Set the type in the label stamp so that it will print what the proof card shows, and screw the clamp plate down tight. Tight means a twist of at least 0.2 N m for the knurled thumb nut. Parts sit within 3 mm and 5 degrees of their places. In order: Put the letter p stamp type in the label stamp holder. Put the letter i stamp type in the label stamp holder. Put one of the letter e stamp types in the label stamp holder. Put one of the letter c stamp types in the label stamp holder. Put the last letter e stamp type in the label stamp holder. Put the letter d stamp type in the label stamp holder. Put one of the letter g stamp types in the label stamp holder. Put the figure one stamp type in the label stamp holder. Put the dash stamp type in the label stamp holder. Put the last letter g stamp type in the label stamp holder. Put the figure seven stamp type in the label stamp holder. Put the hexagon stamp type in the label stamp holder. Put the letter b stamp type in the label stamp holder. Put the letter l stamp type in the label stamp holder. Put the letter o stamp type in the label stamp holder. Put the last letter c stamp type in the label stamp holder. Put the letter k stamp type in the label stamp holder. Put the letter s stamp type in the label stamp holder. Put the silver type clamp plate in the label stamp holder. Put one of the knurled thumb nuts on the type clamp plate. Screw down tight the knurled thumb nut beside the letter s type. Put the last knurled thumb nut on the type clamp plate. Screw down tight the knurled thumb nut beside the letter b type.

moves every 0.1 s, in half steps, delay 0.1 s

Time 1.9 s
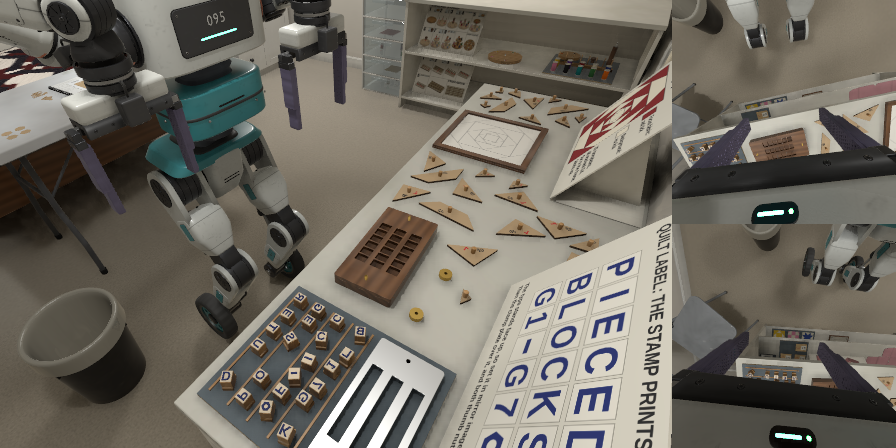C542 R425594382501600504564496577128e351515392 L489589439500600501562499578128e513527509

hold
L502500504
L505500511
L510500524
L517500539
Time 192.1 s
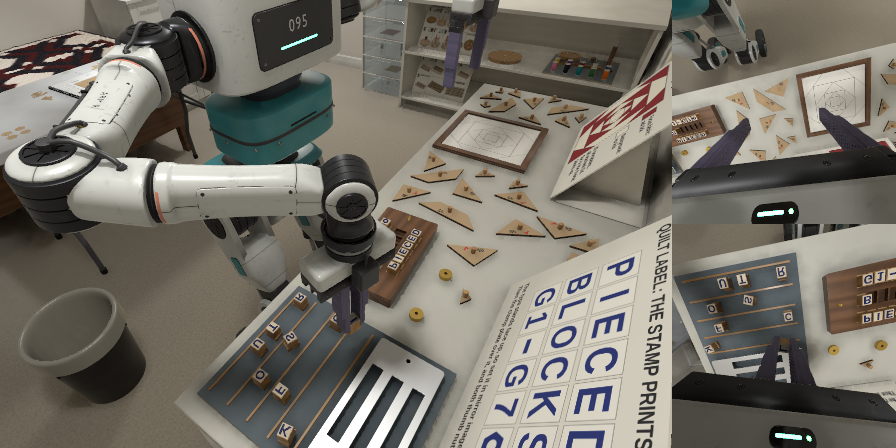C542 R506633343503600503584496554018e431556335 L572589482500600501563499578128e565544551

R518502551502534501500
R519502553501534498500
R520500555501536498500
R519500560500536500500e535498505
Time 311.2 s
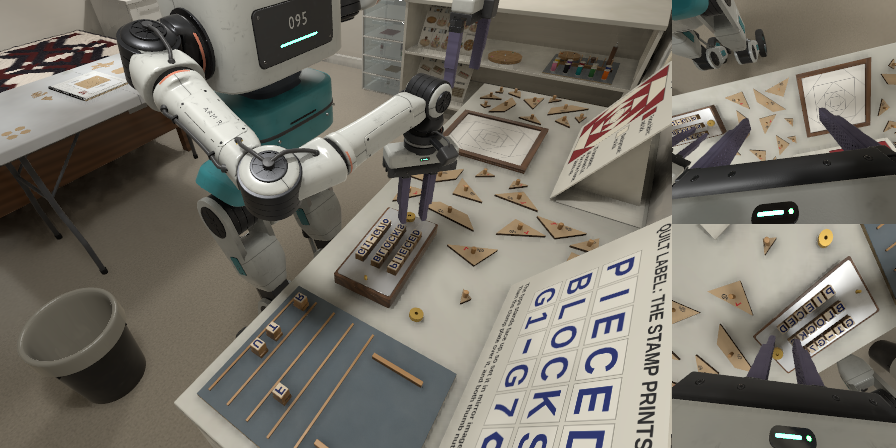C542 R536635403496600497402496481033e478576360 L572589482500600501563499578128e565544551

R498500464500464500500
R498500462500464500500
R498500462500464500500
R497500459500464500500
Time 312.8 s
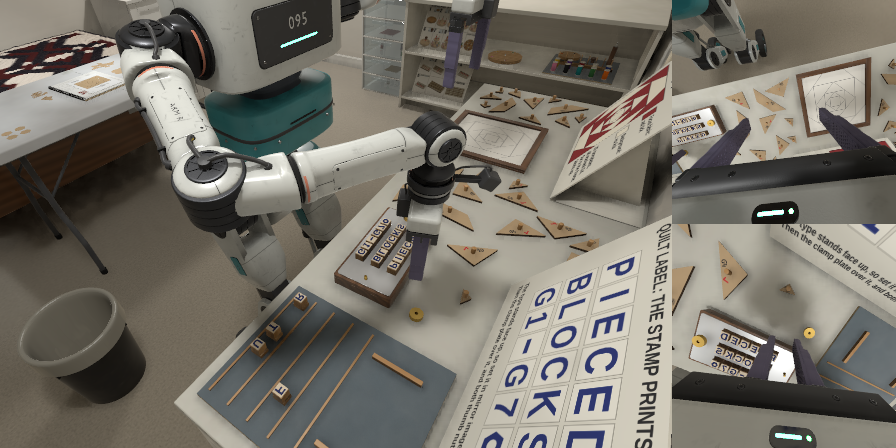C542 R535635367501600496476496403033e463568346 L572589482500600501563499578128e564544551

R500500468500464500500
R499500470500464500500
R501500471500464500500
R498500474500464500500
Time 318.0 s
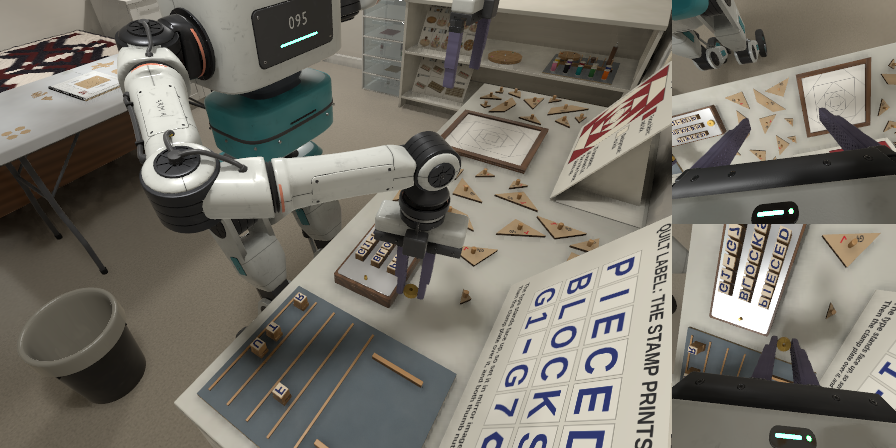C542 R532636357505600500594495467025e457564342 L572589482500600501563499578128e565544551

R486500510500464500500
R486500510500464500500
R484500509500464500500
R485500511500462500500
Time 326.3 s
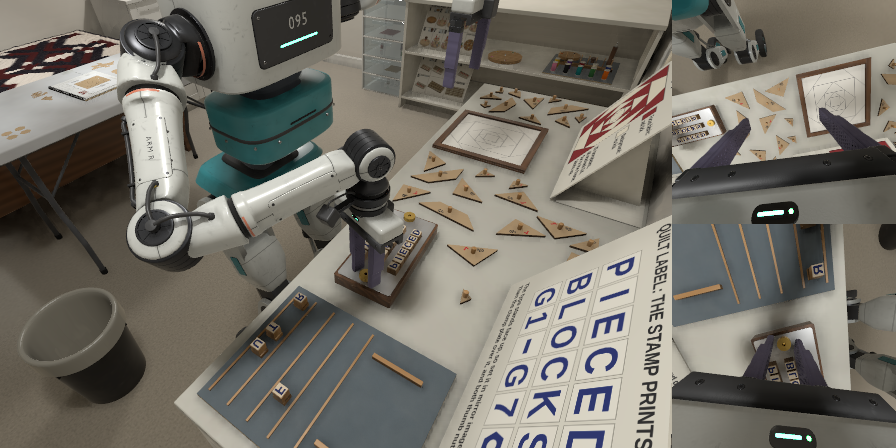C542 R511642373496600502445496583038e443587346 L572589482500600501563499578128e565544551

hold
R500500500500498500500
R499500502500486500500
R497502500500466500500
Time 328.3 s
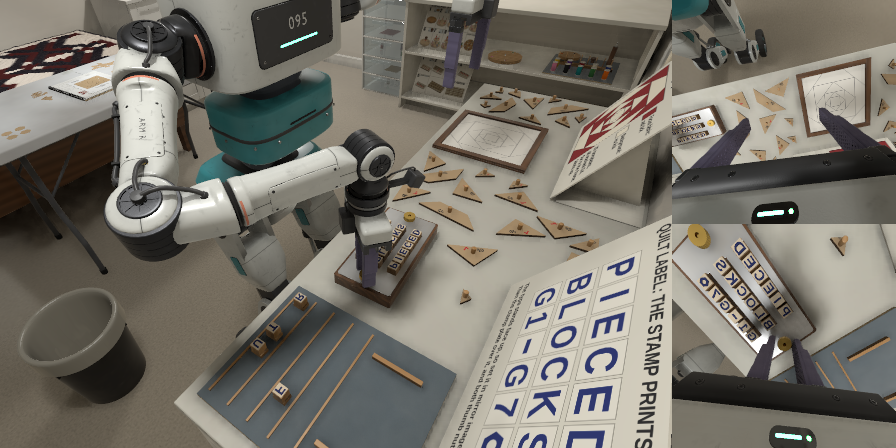C542 R513642370503600496530495405032e443574340 L572589482500600501563499578128e565544551

R499500502502398501500
R500500500500398500500
R500500500500396500500
R502500501500396500500
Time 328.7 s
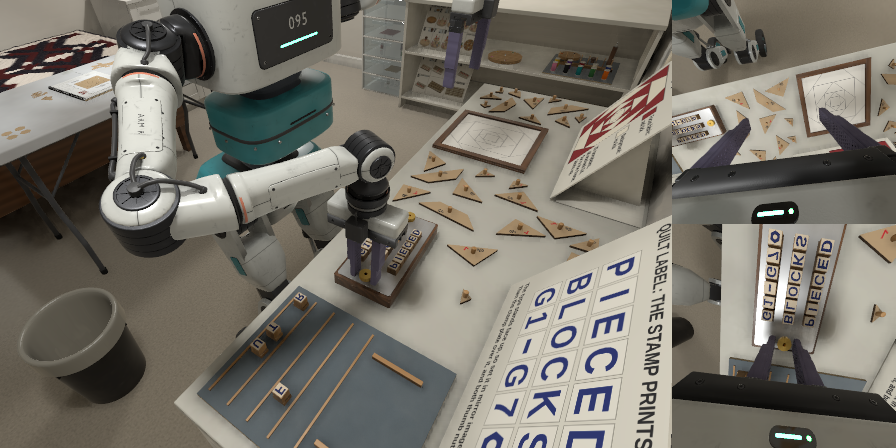C542 R513642371504600500593496463032e444570339 L572589482500600501563499578128e565544551

R500500500500398500500
R500498500500398500500
R500500500500398500500
R500500500500398500500
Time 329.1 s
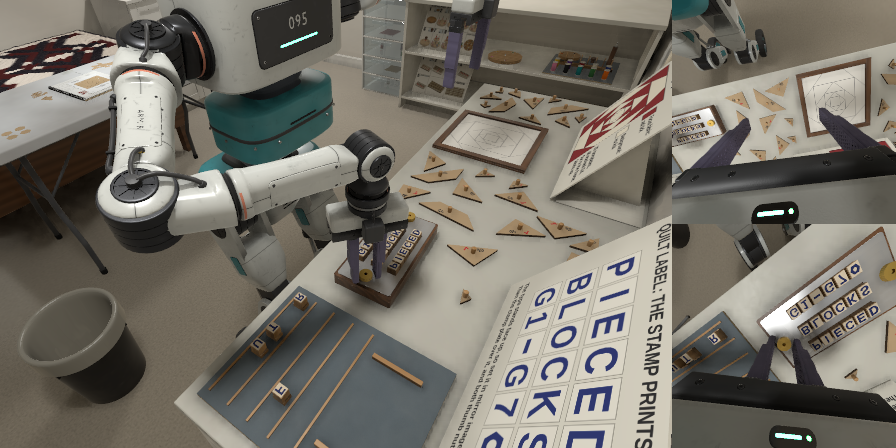C542 R513642372503600503595496531032e444568339 L572589482500600501563499578128e565544551

R500500500500396500500
R500500500500396500500e504482498
R500500500500398500500
R501500498500402500500
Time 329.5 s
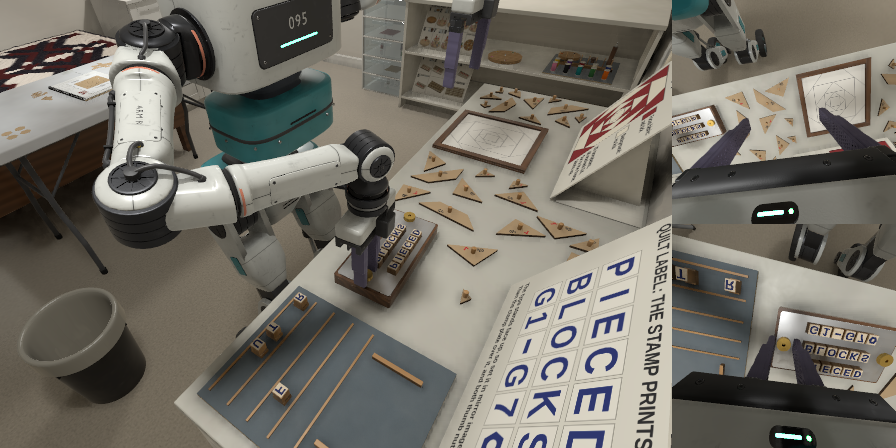C542 R512642373500600505535496594032e445564338 L572589482500600501563499578128e564543551

R500502500500426500500
R500500500500454500500
R500500500500478500500
R500500500
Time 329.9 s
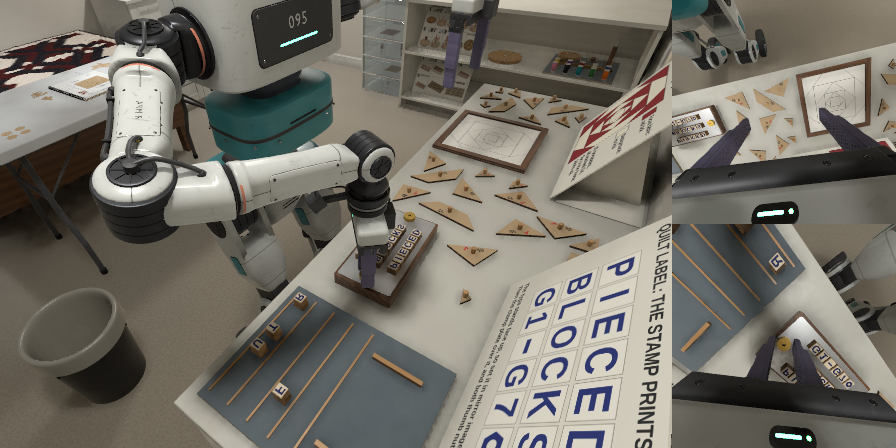C542 R511642373498600504486496599032e445564338 L572589482500600501563499578128e564543551

hold
R500500500500500500483
hold
hold
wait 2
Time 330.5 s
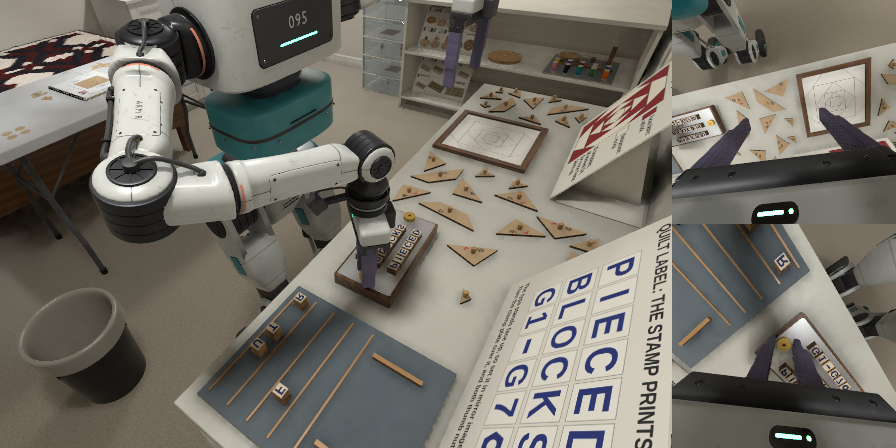C542 R511642373498600504485496599025e445564338 L572589482500600501563499578128e564543551

hold
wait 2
R500500500500522500500
R500500500500548500500
R500500500500572500500
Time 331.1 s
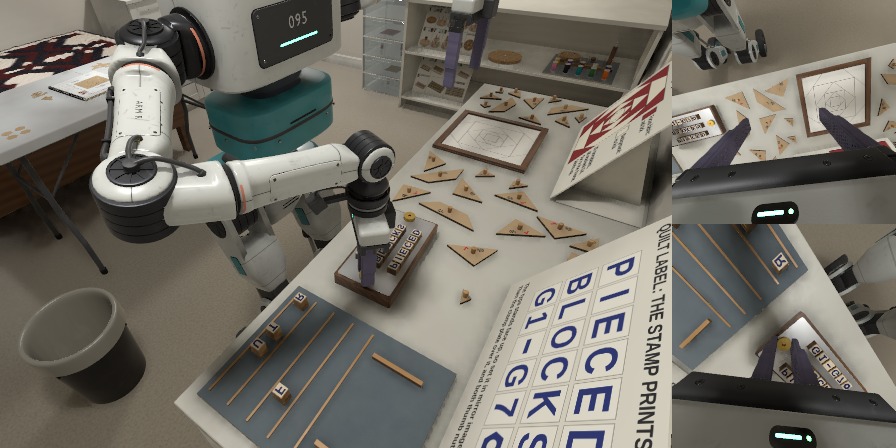C542 R511642373498600504492496600025e445564338 L572589482500600501563499578128e564543551

R500500500500590500500
R500500500500598500500
R500500500500600500500
R500500500500602500500
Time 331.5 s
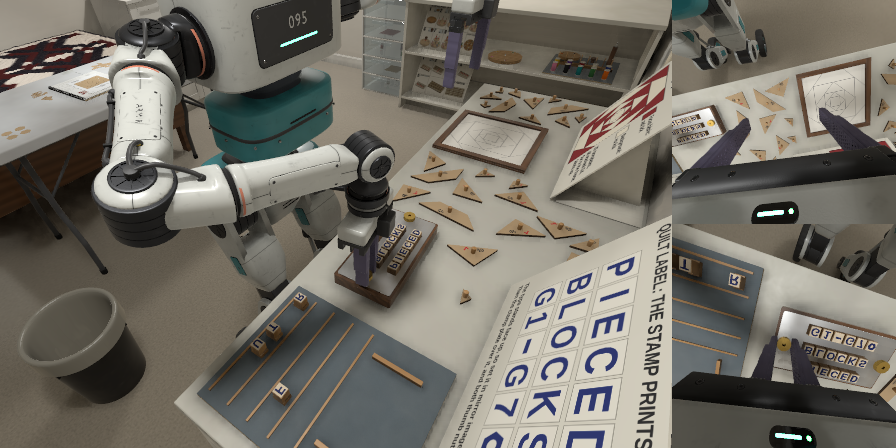C542 R513642373501600504562496578025e444567338 L572589482500600501563499578128e564543551

R500500500500602500500
R500500500500600500500
R500500500500600500500
R500500500500600500500e500506500
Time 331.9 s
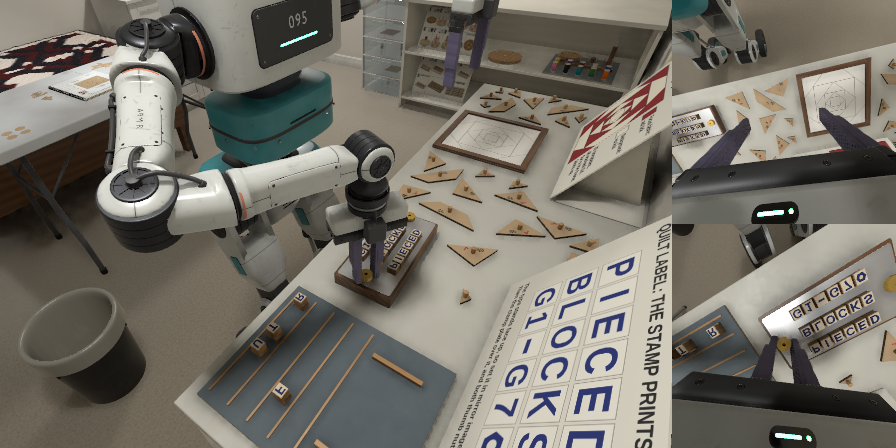C542 R513642372504600502598496522025e444569339 L572589482500600501563499578128e564543551

R500500500500600500500
R500500500500602500500
R500500500500602500500
R500500500500600500500
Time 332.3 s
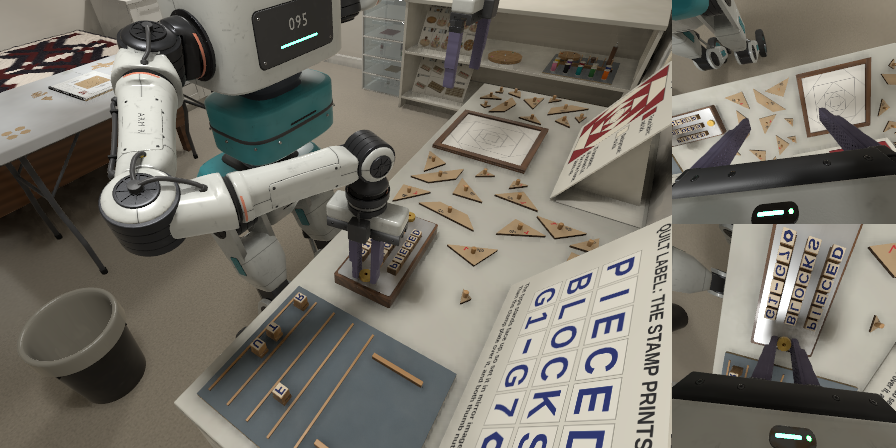C542 R513642371505600499585496447025e444571339 L572589482500600501563499578128e565544551

R500500500500600500500
R500500500500602500500
R500500500500602500500
R500500500500600500500
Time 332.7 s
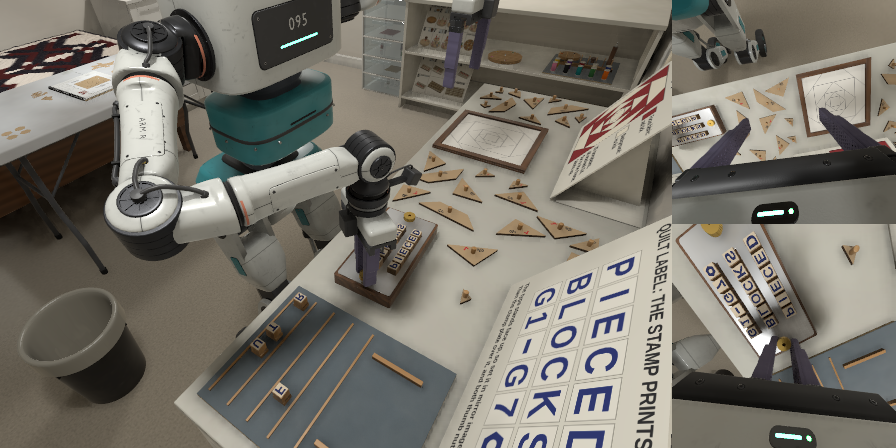C542 R512642370502600496523496403025e444574340 L572589482500600501563499578128e565544551

R500500500500600500500
R500500500500600500500
R498500499500602500500
R500498500500602500500
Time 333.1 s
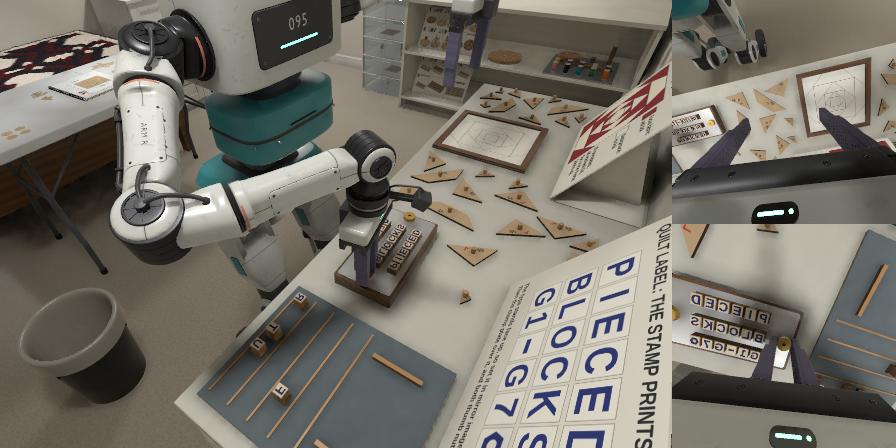C542 R511642370499600496440496420025e443578342 L572589482500600501563499578128e565544551

R500498500500600500500
R500498500500600500500
R500498500500600500500
R500498500500600500500
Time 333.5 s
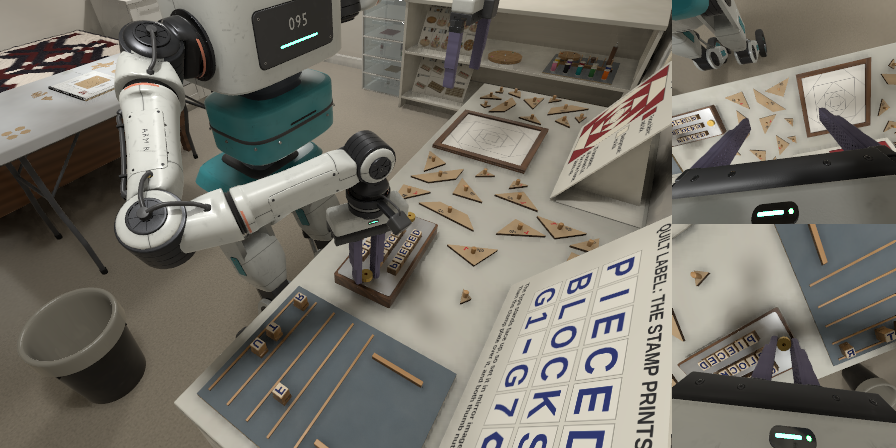C542 R510642371496600498403496476025e443581343 L572589482500600501563499578128e565544551

R500498500500602500500e498510506
R498498499500602500500
R498498499500596500500
R498498499499578502500
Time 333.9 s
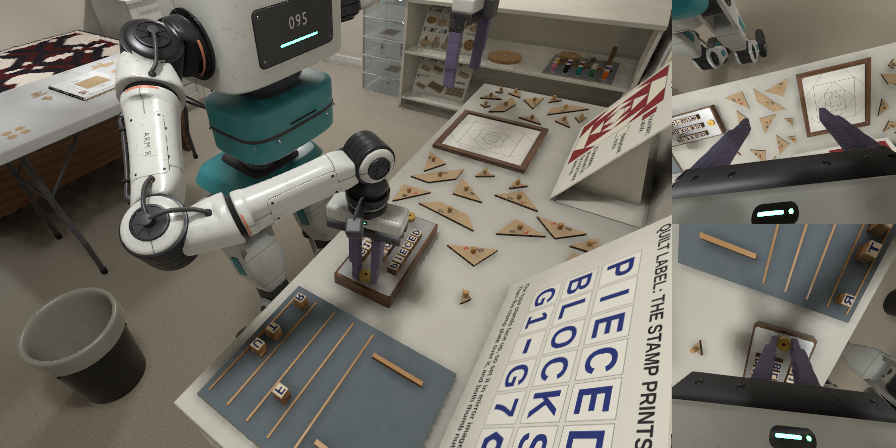C542 R510642372496600501414496551025e442585345 L572589481500600501563499578128e565544551

R500498500499556502500
R500498500500532500500
hold
hold
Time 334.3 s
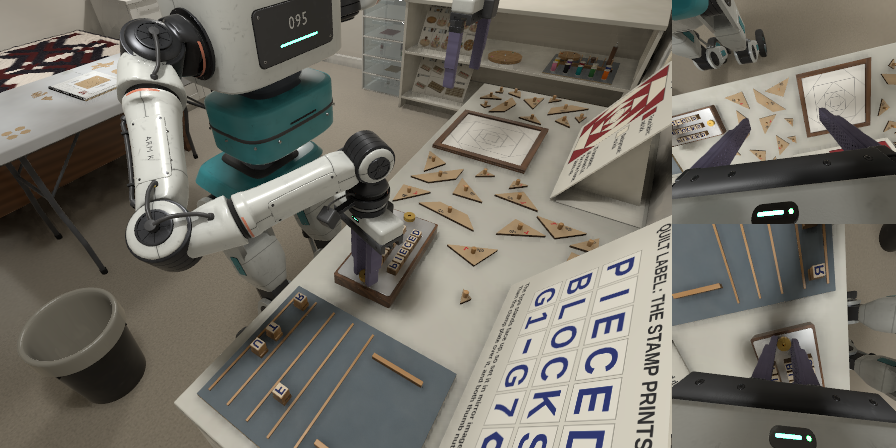C542 R511642373496600503445496583025e442587346 L572589482500600501563499578128e565544551

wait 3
R500496500
hold
hold
R500496500500500500515
R500496500500500500507
hold
hold
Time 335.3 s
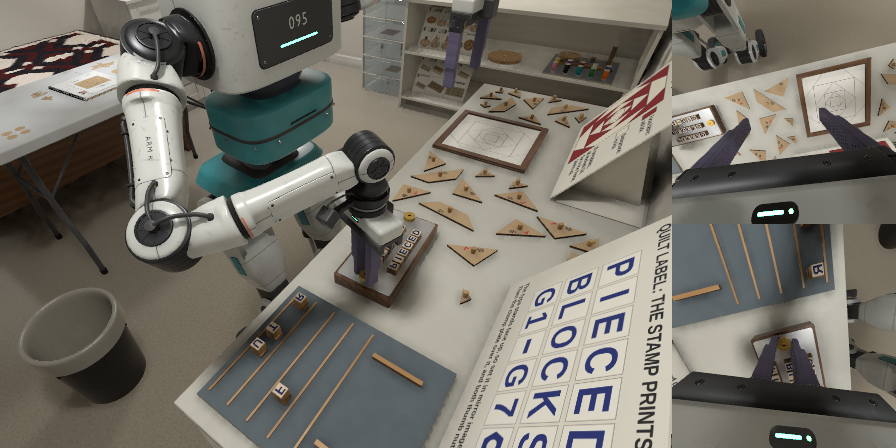C542 R511642373496600503446496584028e442587346 L572589482500600501563499578128e565544551

hold
hold
R499502502500492500500
R499502502500476500500
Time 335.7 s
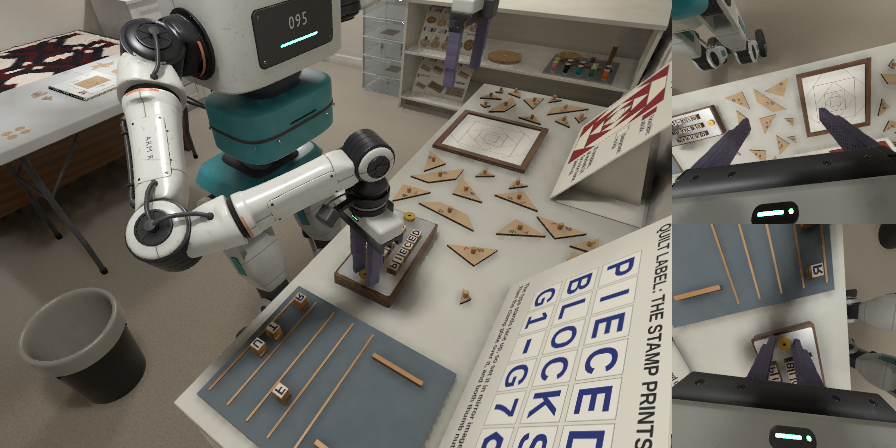C542 R511642373496600503445496583032e442587346 L572589482500600501563499578128e565544551

R500502500500450500500
R500502500500422500500
R500502500500404500500
R500500500500398500500
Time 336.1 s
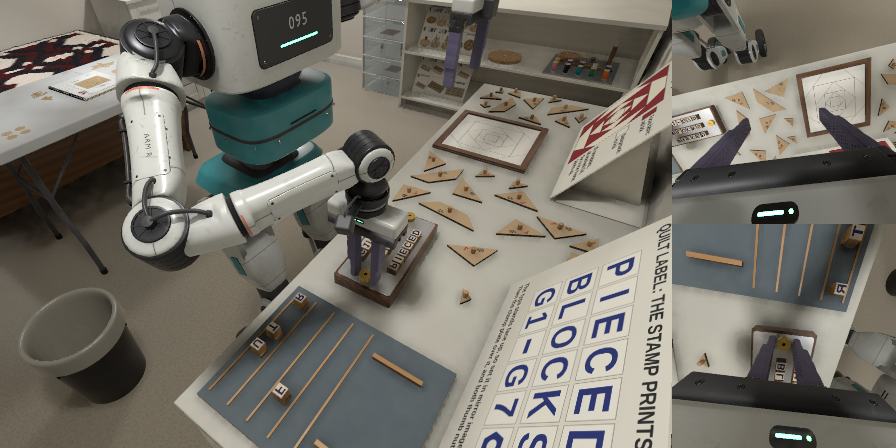C542 R510642372496600501413496549032e442585345 L572589482500600501563499578128e565544551

R500500500500398500500
R500500500500398500500
R500500500500396500500
R500498500500396500500
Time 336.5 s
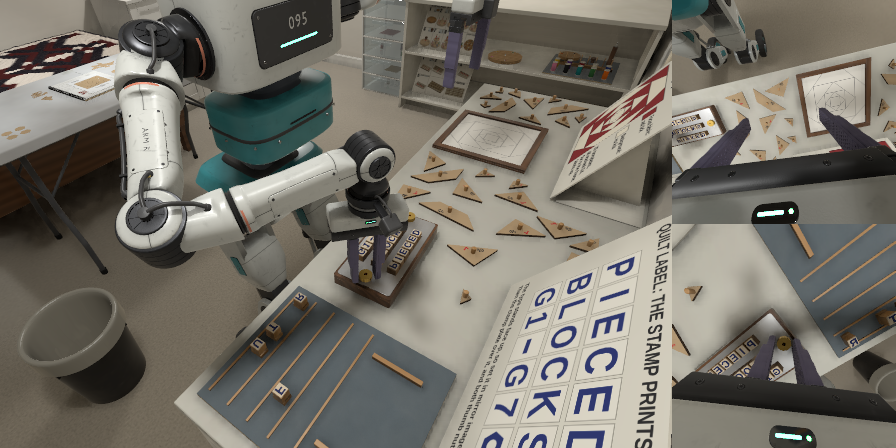C542 R510642371496600497404496473032e443581343 L572589482500600501563499578128e565544551

R500500500500398500500
R500500500501398498500
R500500500501398498500
R500500500500398500500
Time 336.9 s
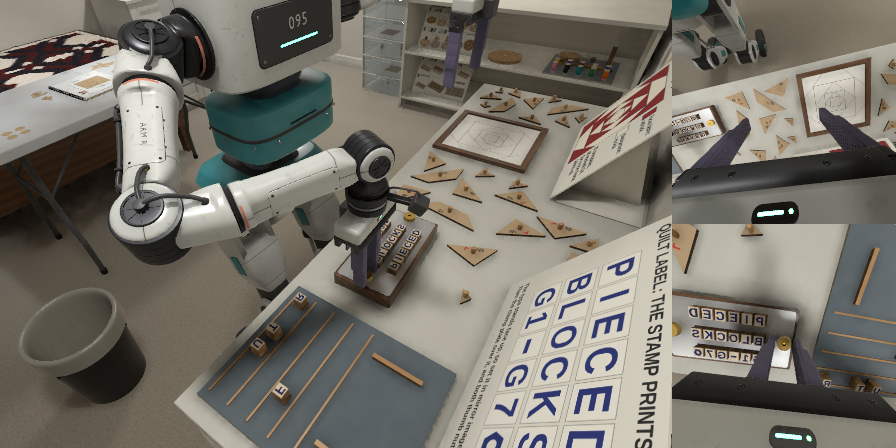C542 R511642370500600495452496412032e443577341 L572589482500600501563499578128e565544551

R500500500500398500500
R500498500500396500500
R500500500500396500500
R501500498500398500500
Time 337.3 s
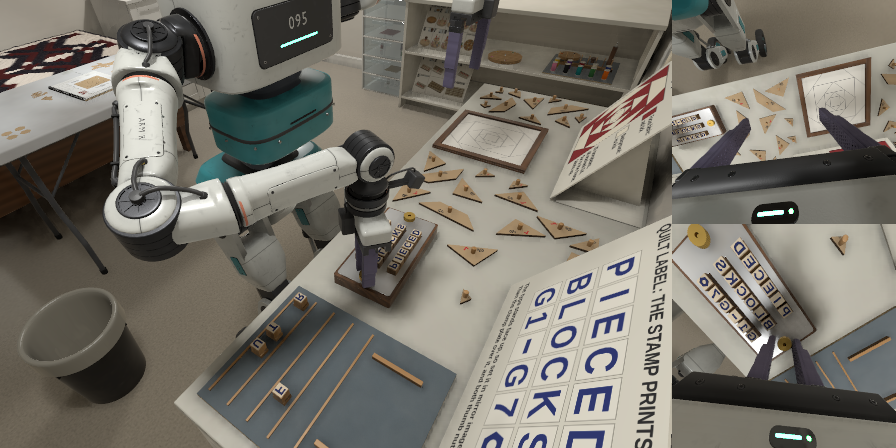C542 R512642370503600496530496405032e443574340 L572589482500600501563499578128e565544551

R500500500500398500500
R500498500500398500500
R500500500500398500500
R501500498500396500500
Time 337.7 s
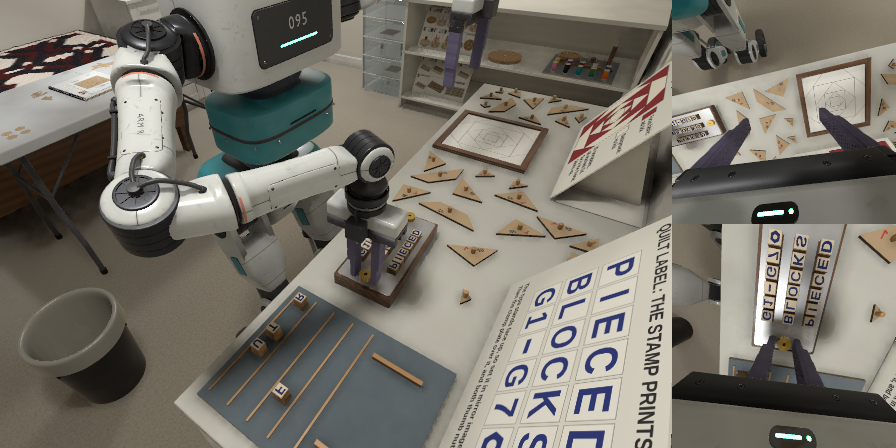C542 R513642371505600500593495463032e444571339 L572589482500600501563499578128e565544551

R500500500500396500500
R499500502500398500500
R499500502499398502500
R500500500499398502500
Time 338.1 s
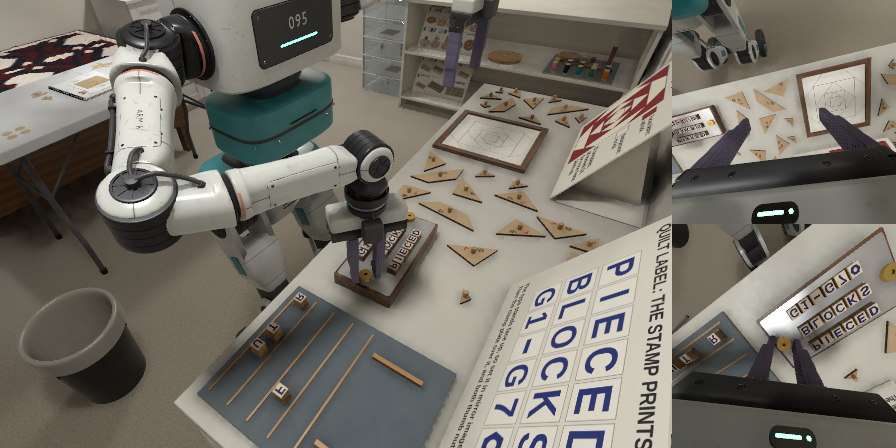C542 R513642372503600503591496540032e444568339 L572589482500600501563499578128e565544551

R502500501500398500500
R502498501500396500500e502482497
R500500500500396500500
R500500500500398500500
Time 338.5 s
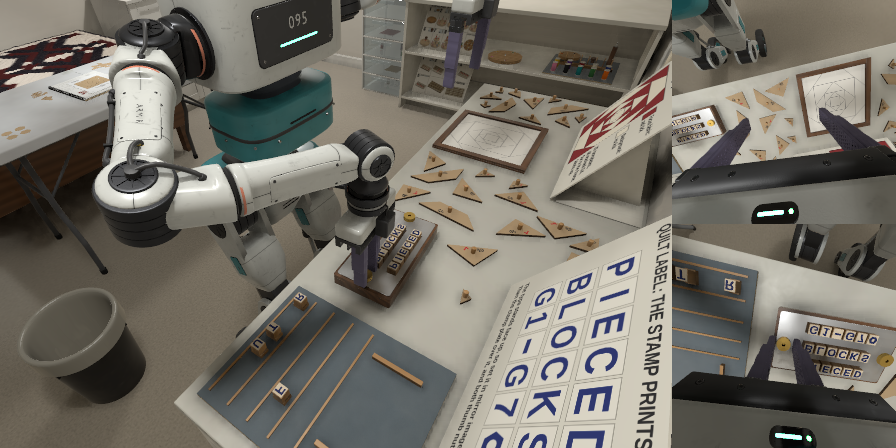C542 R512642373500600504544496590032e445566338 L572589481500600501563499578128e564543551

R498500499500414500500
R500500500500440500500
R500500500500466500500
hold
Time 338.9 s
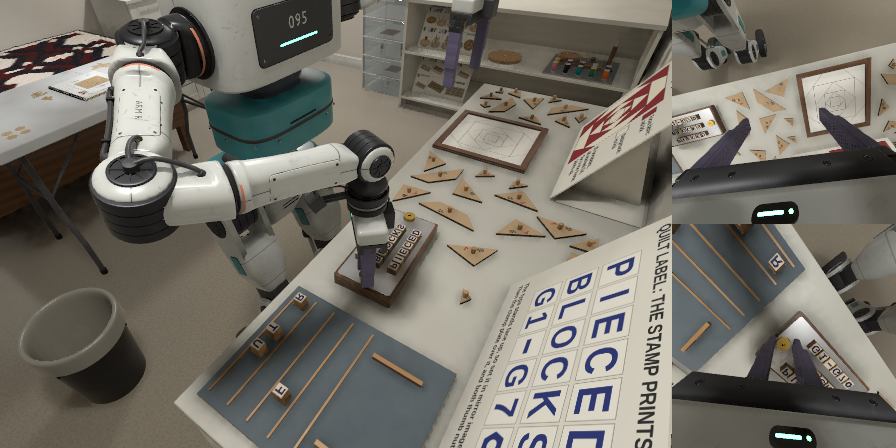C542 R511642373498600504489496599032e445564338 L572589482500600501563499578128e564543551

R500500500500498500500
hold
R500500500500500500483
hold
hold
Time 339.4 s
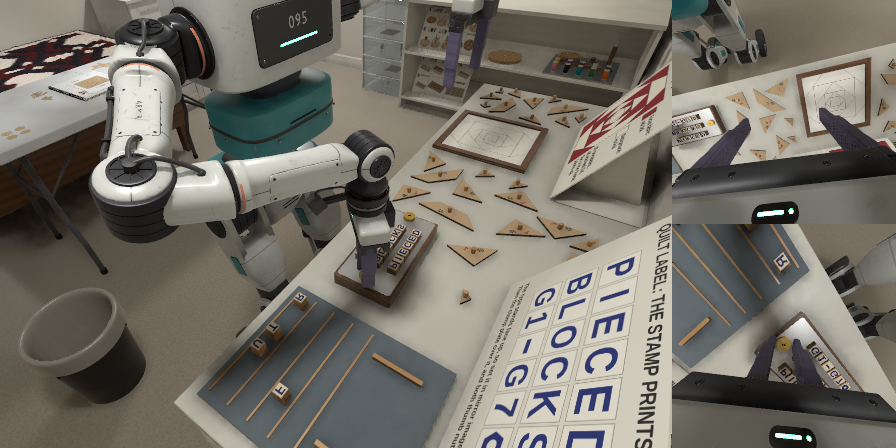C542 R511642373498600504485496599032e445564338 L572589482500600501563499578128e564543551

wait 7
R500502500
hold
hold
R500502500500522500500
R500502500500548500500
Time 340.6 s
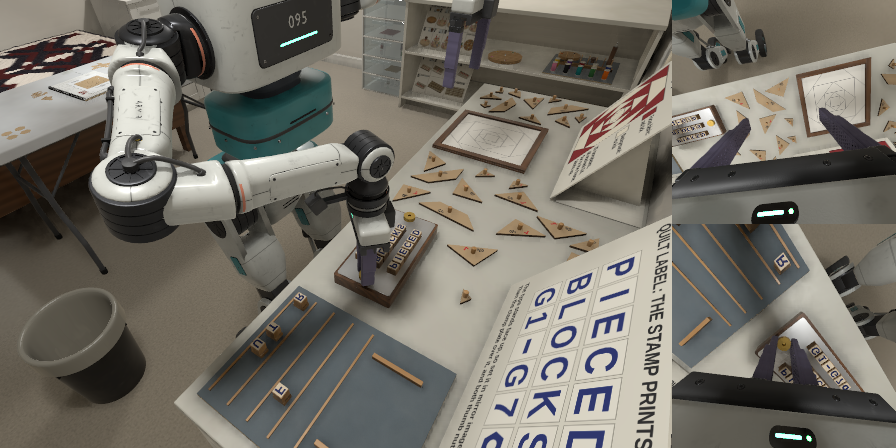C542 R511642373498600504488496599023e445564338 L572589482500600501563499578128e564543551

R500502500500572500500
R500502500500592500500
R500502500500600500500
R500502500500600500500
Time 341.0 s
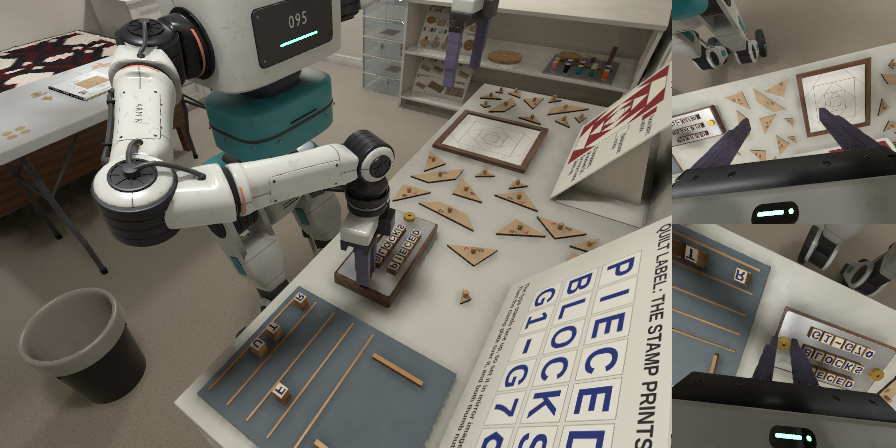C542 R512642373501600504546496589023e445565338 L572589482500600501563499578128e564543551

R499502502502600501500
R499502502502602501500
R500502503500602500500e500506500
R500502503500600500500
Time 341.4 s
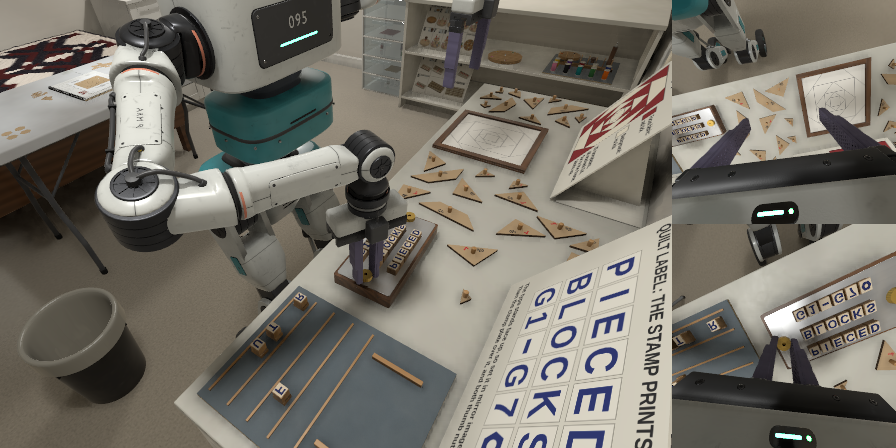C542 R513642372503600503595496531023e444568339 L572589482500600501563499578128e564543551

R500502503500600500500
R500502503500600500500
R500502503501600498500
R500502503501602498500
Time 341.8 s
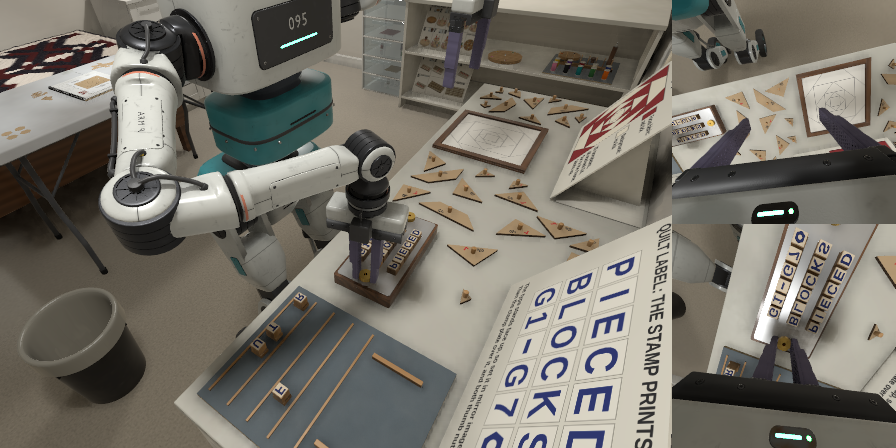C542 R513642371504600499585496447023e444571339 L572589482500600501563499578128e565544551

R500502503501602498500
R502502501500600500500
R502502501500600500500
R502502501501600498500
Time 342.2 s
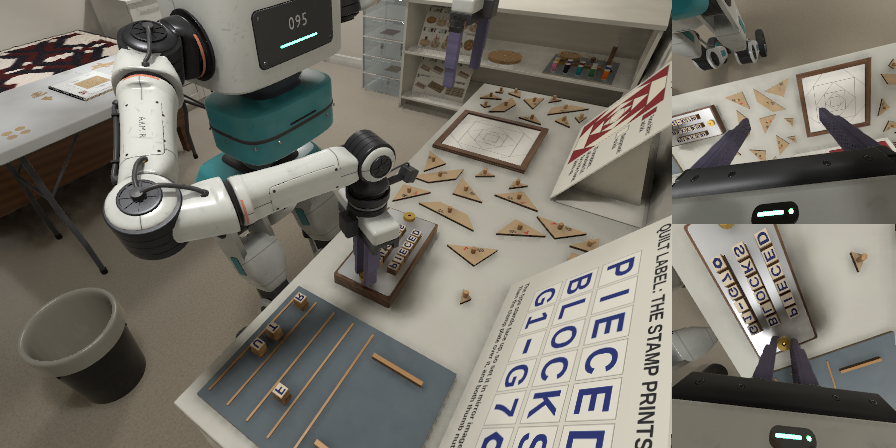C542 R512642370503600496532496405023e444573340 L572589482500600501563499578128e565544551

R502502501501600498500
R502500501500602500500
R500500503500602500500
R500500503500600500500
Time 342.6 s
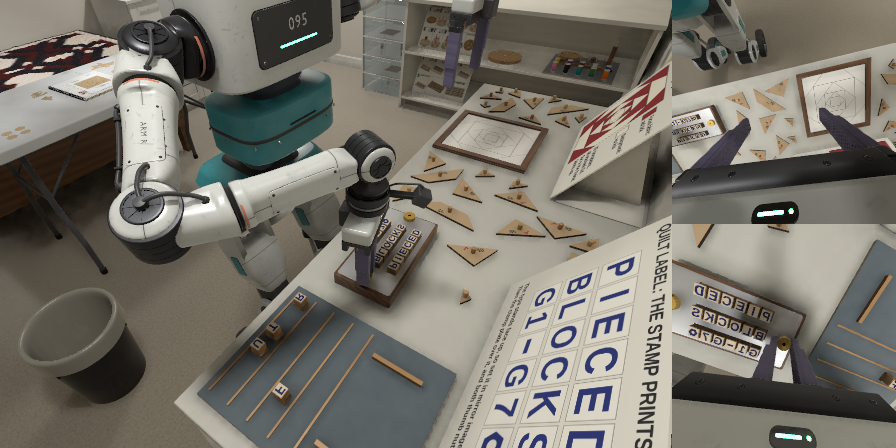C542 R511642370499600496456496410023e443576341 L572589481500600501563499578128e565544551

R500500503500600500500
R500500500500600500500
R500500500500600500500
R500500500500602500500
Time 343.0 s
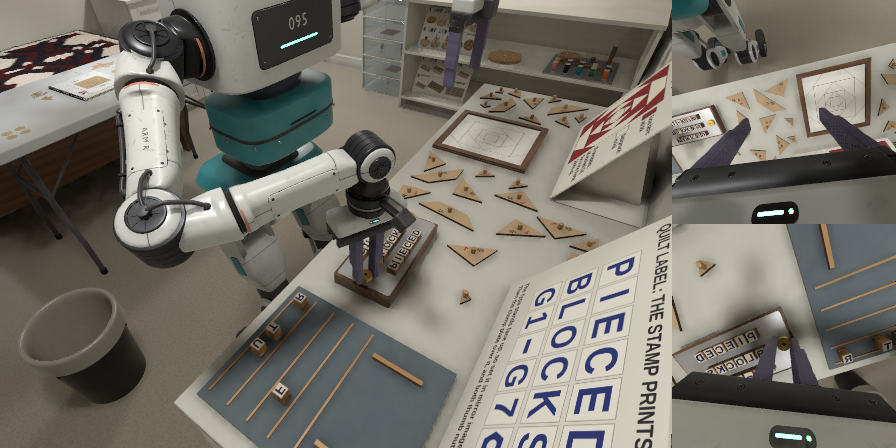C542 R510642371496600497406496466023e443580342 L572589482500600501563499578128e565544551

R500500500500602500500
R500500500500600500500e498512506
R500500500500600500500
R500500500500598500500
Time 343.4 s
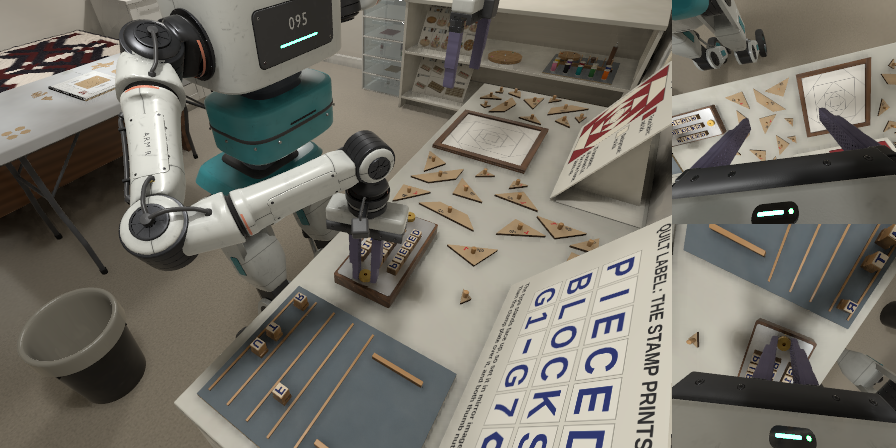C542 R510642372496600501414496551023e442585344 L572589482500600501563499578128e565544551

R500500500500580500500
R500500500500556500500
R500500500500530500500
hold
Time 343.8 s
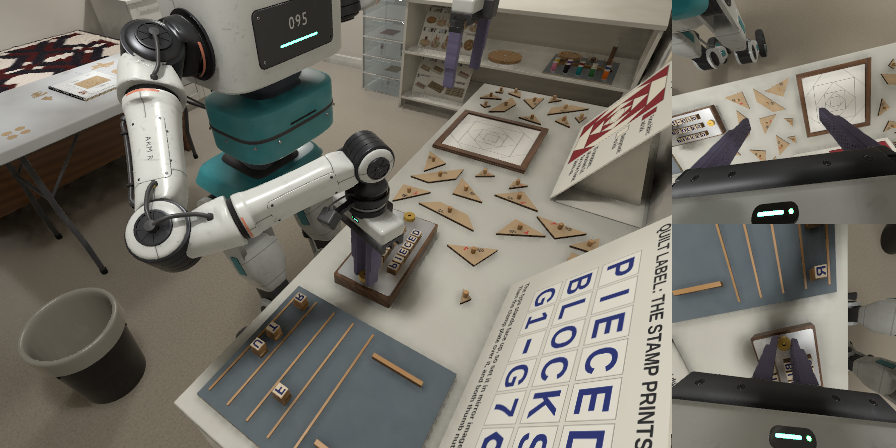C542 R511642373496600503444496583023e442587346 L572589482500600501563499578128e565544551

hold
R500500500500500500514
R500500500500500500509
hold
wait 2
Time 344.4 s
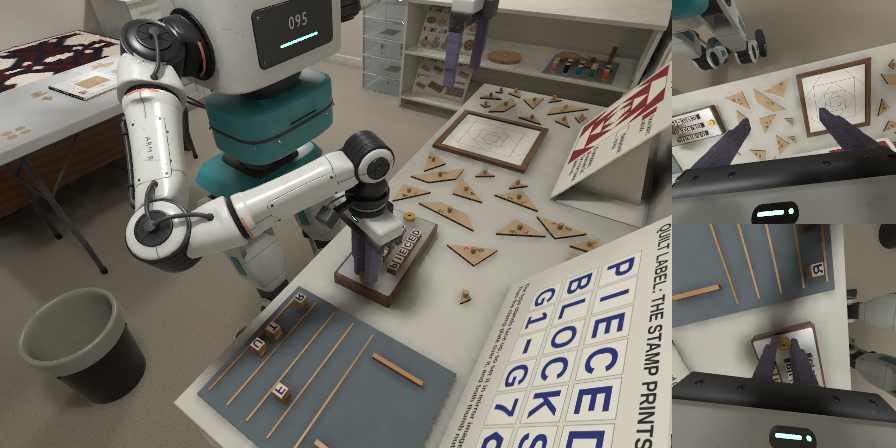C542 R511642373496600503445496584029e442587346 L572589482500600501563499578128e565544551

hold
R500500500500498500500
R500502500500484500500
R500504500500466500500
R500502500500436500500
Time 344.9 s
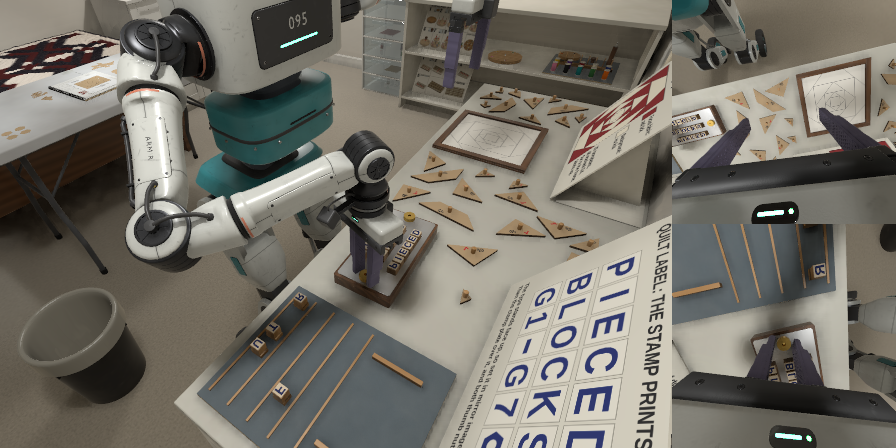C542 R511643373496600503441496581032e442587346 L572589482500600501563499578128e565544551

R500500500500410500500
R500500500500400500500
R500500500500398500500
R500498500500398500500
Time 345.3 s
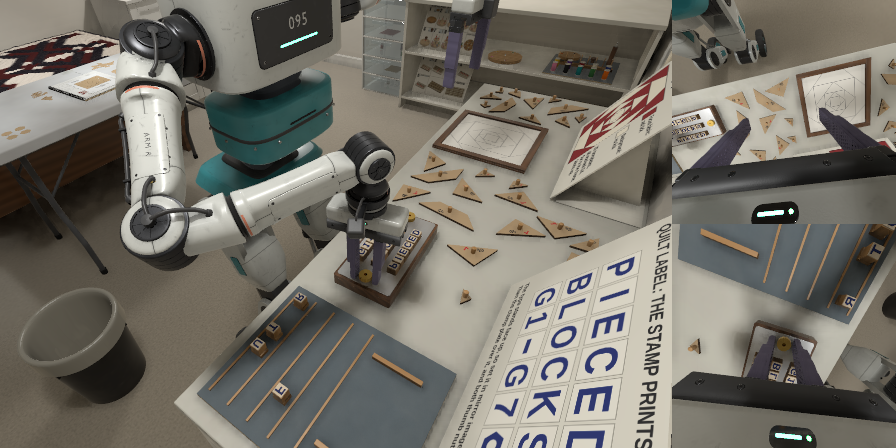C542 R510643372495600500405496531032e442584344 L572589482500600501563499578128e565544551

R500498500500398500500
R500500500500396500500
R500500500500396500500
R500500500501398498500
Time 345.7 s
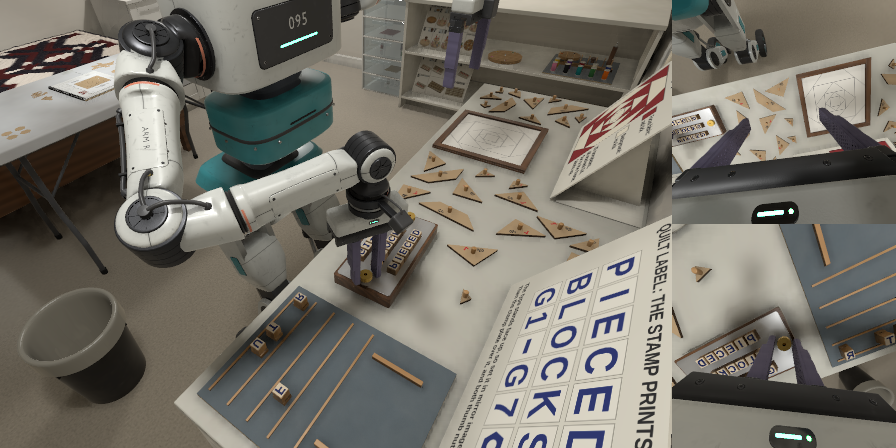C542 R510643371497600496411495454032e443580342 L572589482500600501563499578128e565544551

R500500500501398498500
R500500500500398500500
R500500500500398500500
R500500500500396500500
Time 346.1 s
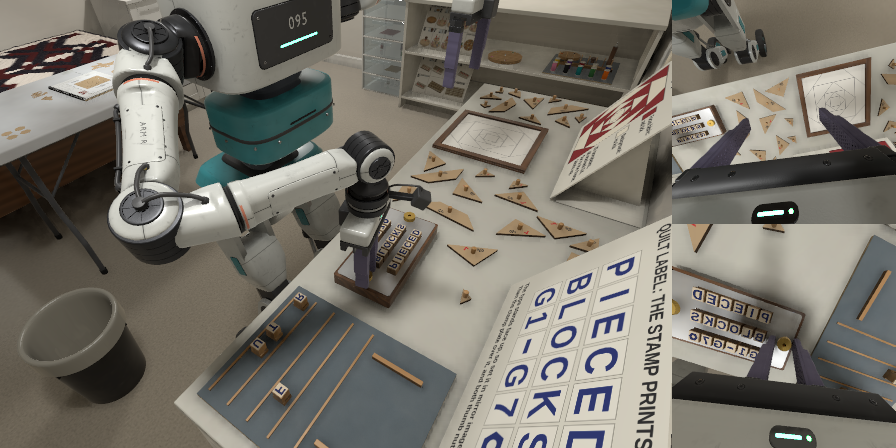C542 R511643370500600495470496405032e443576341 L572589482500600501563499578128e565544551

R500500500500396500500
R500500500500398500500
R500500500500398500500
R500500500500398500500
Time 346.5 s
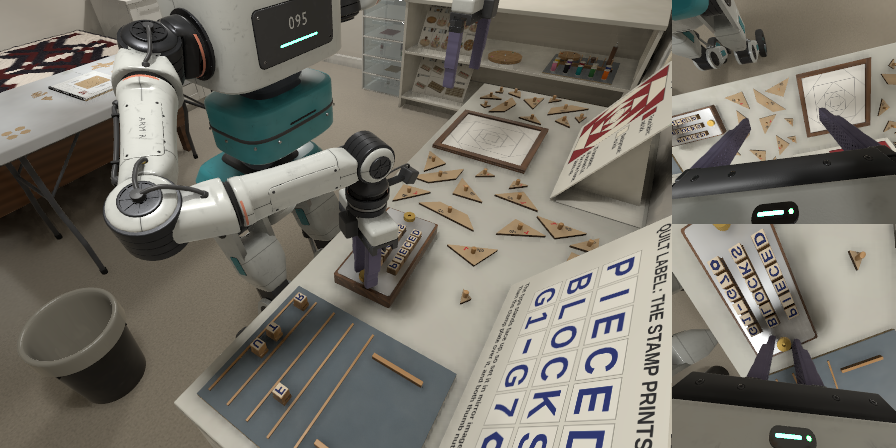C542 R513643370504600497548495412032e444573340 L572589482500600501563499578128e565544551

R500500500502398501500
R500500500502396501500
R500500500500396500500e503480495
R499500502500398500500
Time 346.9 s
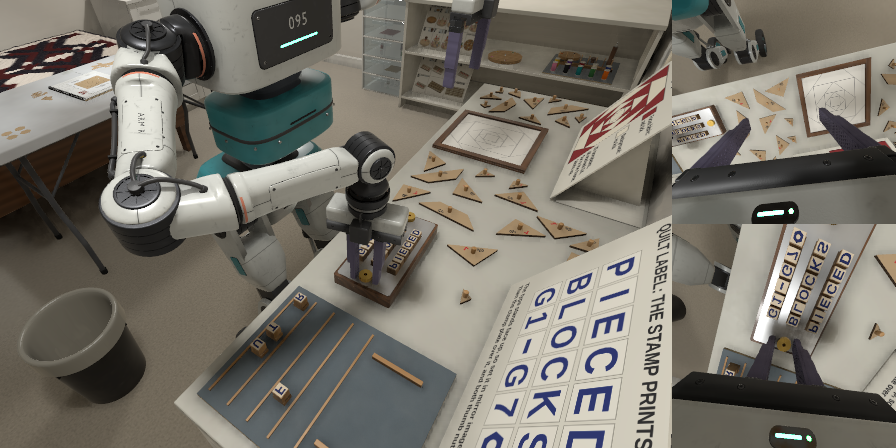C542 R513643371504600501596496473032e444570339 L572589482500600501563499578128e565544551

R502500501500398500500
R500500500500398500500
R500500500500398500500
R500500500500396500500
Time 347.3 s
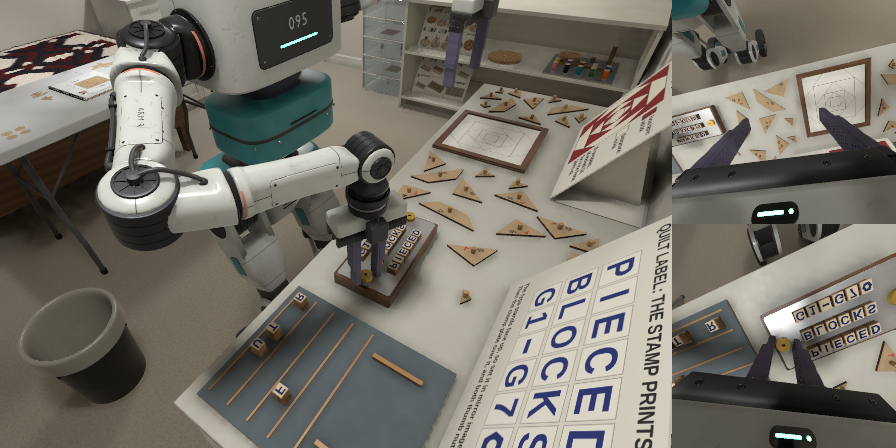C542 R513643373503600504587496549032e445567339 L572589482500600501563499578128e565544551

R500500500500396500500
R500500500500398500500
R500500500500402500500
R500498500500426500500
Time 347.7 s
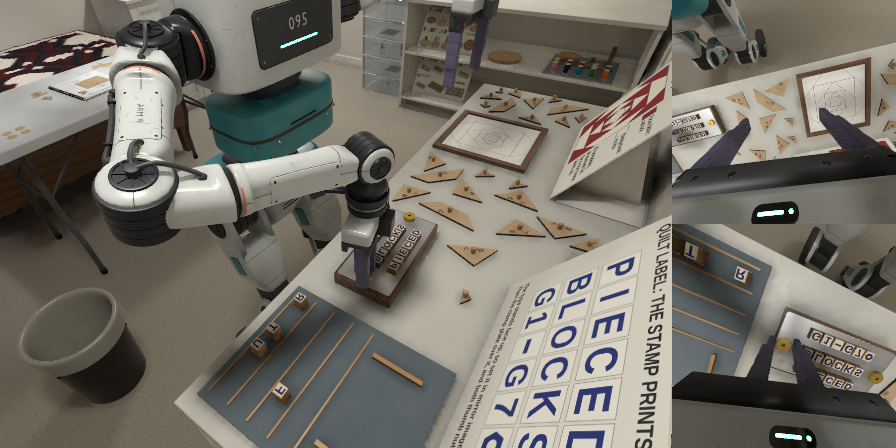C542 R512643373499600505516496599032e445564338 L572589482500600501563499578128e565544551

R500498500500454500500
R500500500500478500500
hold
hold
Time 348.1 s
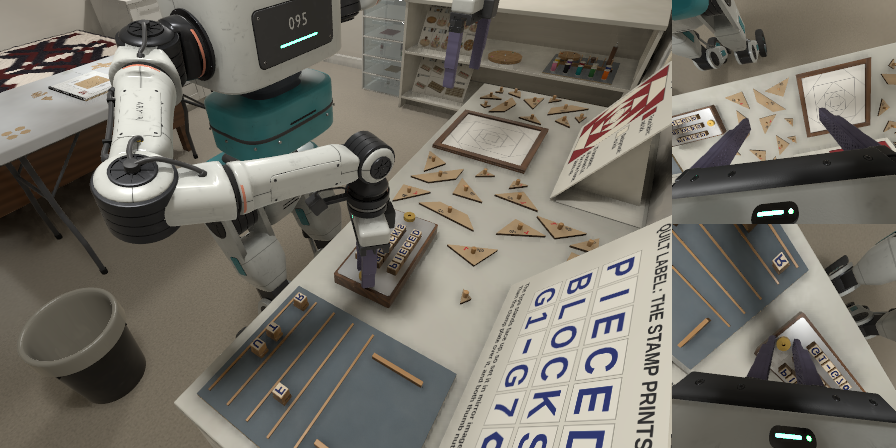C542 R511643373498600504486496599032e445564338 L572589482500600501563499578128e565544551

R500500500500500500483
hold
hold
hold
hold
